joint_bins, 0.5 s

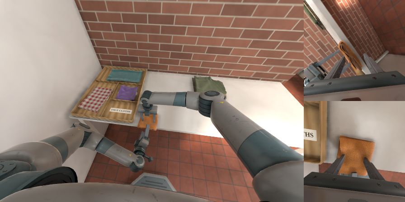R joints 67 0 -102 73 71 -73 79, 557 98 826, -1 0 -100, 0 -100 0, 77. L joints 37 27 -115 105 -41 -95 -1, 484 110 803, 94 0 -34, -31 44 -84, 76. Torso joints 856. Base. Head 8 50. Camera 131 12 1577, 63 9 -77, 14 -99 0

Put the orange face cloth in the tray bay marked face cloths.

128 128 128 128 128 128 128 154 131 128 131 123 132 134 129 156 128 128 128 128 128 128
